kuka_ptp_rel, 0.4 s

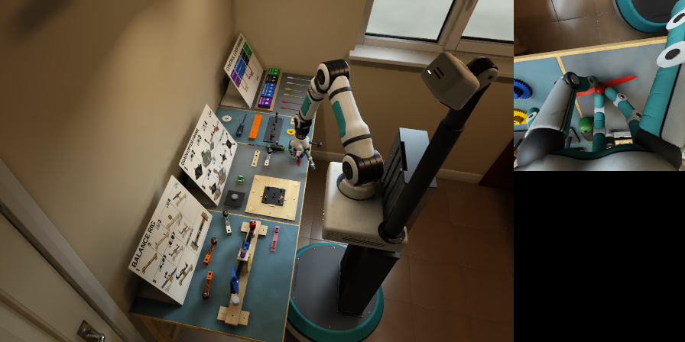R joints 60 52 108 -1 20 -88, 296 -417 18, -1 -1 -100, 88 48 -1, 19, tips 0 -17 147, 113 -37 129, 10 14 147, -10 14 147, -112 -36 130. Torso joints 780. Base. Camera 279 887 1378, 12 -64 -76, -98 -19 1

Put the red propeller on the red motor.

GRIP(0.0)
SET_thumb({thumb_x 0.0, thumb_y 5.1, thumb_z 0.1})
SET_middle({middle_x -2.4, middle_y -4.3, middle_z 0.2})
SET_ring({ring_x 2.4, ring_y -3.3, ring_z 0.2})
